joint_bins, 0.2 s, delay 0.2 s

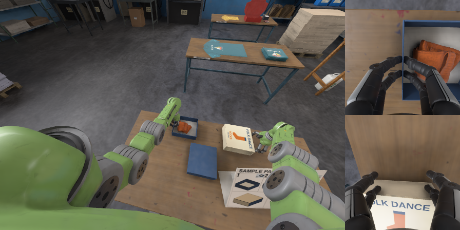R joints 28 59 -6 17 164 75 -55, 628 -463 54, 14 1 -99, -99 -8 -14, 105, tips 19 -60 147, 18 60 147, -18 60 147, -18 -60 147. L joints -3 29 28 22 28 -93 125, 618 166 44, 0 0 -100, 7 -100 0, 0, tips 18 7 146, 18 -6 147, -18 -6 147, -18 7 146. Torso joints 837. Base. Camera 108 18 857, 58 18 -79, 30 -96 0

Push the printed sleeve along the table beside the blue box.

128 128 128 128 128 128 128 211 128 128 128 128 128 128 128 128 128 128 128 128 128 128 128 128 128 128 128 0 128 128 128 128 128 128 128 128 128 128 128 128 128 128 134 128
